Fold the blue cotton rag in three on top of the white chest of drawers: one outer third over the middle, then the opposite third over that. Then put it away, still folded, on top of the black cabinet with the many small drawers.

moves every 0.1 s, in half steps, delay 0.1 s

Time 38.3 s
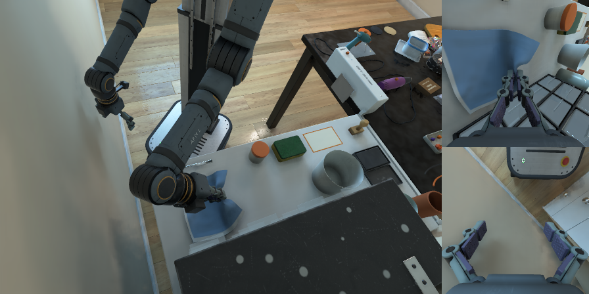C560 R425697380500600500591500458106e452602446 L516646294564575515570435528004e515591358

L490498498504500482500
L496498500
hold
hold
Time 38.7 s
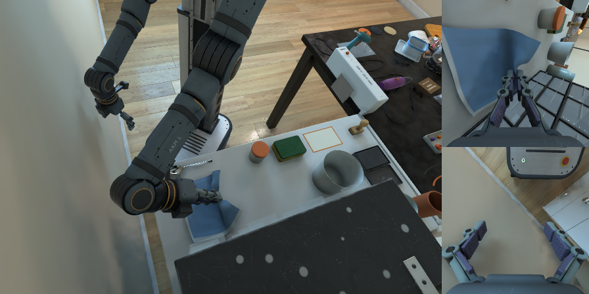C560 R425697379500600500591500458106e452602446 L514646293573566518561425526004e509584352

hold
hold
hold
hold
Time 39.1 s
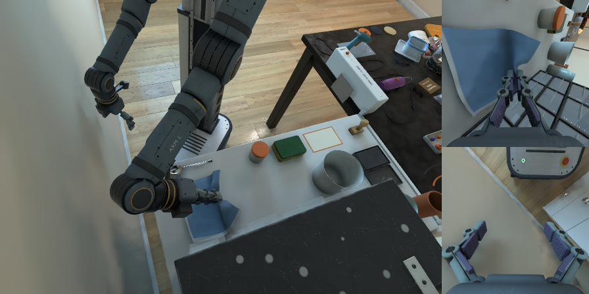C560 R425697380500600500591500458106e452602446 L514646293573566517561425526004e509584352

L504498502
hold
hold
hold
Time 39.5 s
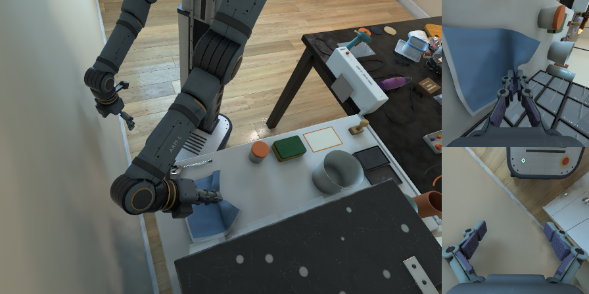C560 R425697380500600500591500458106e452602446 L514646293573566517561425526003e509584352

hold
hold
hold
hold
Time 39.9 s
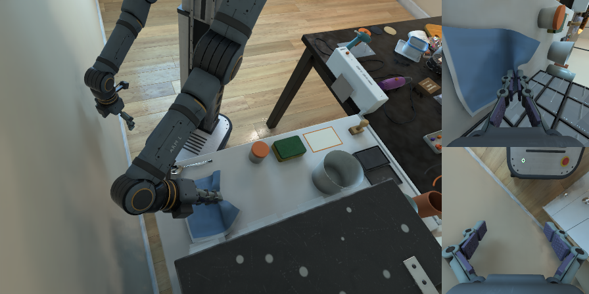C560 R425697380500600500591500458106e452602446 L514646293573566518561425526004e509584352

hold
hold
hold
hold
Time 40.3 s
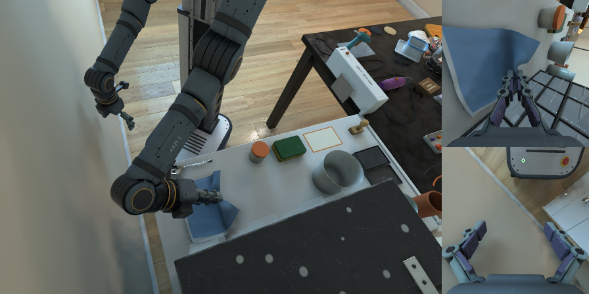C560 R425697380500600500591500458106e452602446 L514646293573566518561425526004e509584352

hold
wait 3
L493500501
L487502501496498498500
L480504500494498499500
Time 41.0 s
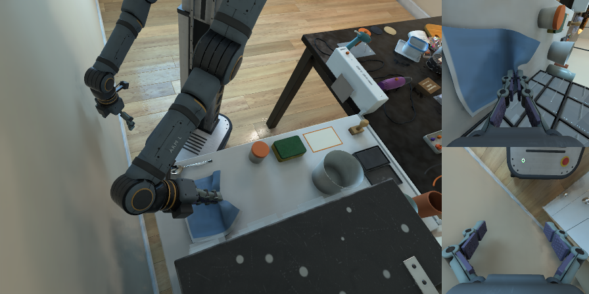C560 R425697380500600500591500458106e452602446 L514646293573566518561425526003e509584352

L481506498492498499500
L481510498492500499500
L484512497492500499500
L486516498
